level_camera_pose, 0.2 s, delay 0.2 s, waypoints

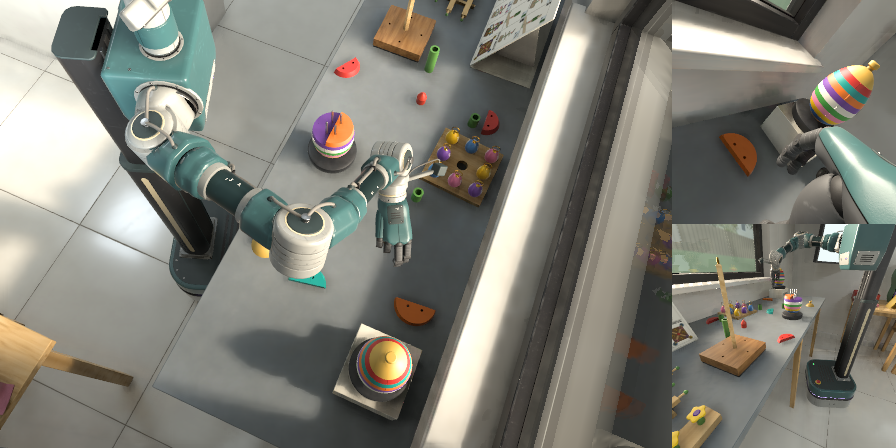R 181 1104 399, 5 99 -12, 8 -12 -99, 57, tips 15 11 125, 24 82 125, 6 83 126, -10 40 66, -21 39 60. Base. Camera 2061, 3 93 38, 100 -4 0
R545776350505599488508488401057t500500500i500500500m500500500r500500500l500500500 B500500500

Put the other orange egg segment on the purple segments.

R552784332504599488485489402057m501500500
